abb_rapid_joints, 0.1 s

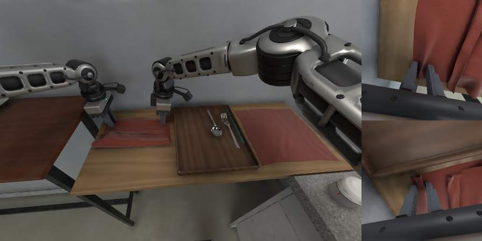R joints 100 0 -120 63 -62 63 -36, 516 32 14, 1 13 -99, -100 1 0, 18. L joints 96 41 -109 80 -81 73 -54, 521 236 14, 1 -5 -100, -100 1 -1, 19. Torso joints 431. Base. Head -5 45. Camera 120 -7 396, 71 -6 -71, -9 -100 0
T_ROB_R: MoveAbsJ [99.9,0.3,-120.0,62.6,-61.6,63.0,-36.0], vmax, fine, tool0;
T_ROB_R: g_MoveTo 18.0;
T_ROB_L: MoveAbsJ [95.6,40.8,-109.2,80.2,-80.8,73.4,-53.5], vmax, fine, tool0;
T_ROB_L: g_MoveTo 18.6;
Set_torso [430.8];
Set_base [0.0,0.0,0.0];
Set_head [-5.0,45.0];

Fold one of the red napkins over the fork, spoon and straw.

T_ROB_R: MoveAbsJ [99.8,0.1,-120.5,63.0,-61.9,62.8,-35.4], vmax, fine, tool0;
T_ROB_R: g_MoveTo 15.0;
T_ROB_L: MoveAbsJ [95.4,41.1,-109.4,80.7,-81.0,73.1,-53.2], vmax, fine, tool0;
T_ROB_L: g_MoveTo 14.8;
Set_base [-0.1,0.1,0.0];
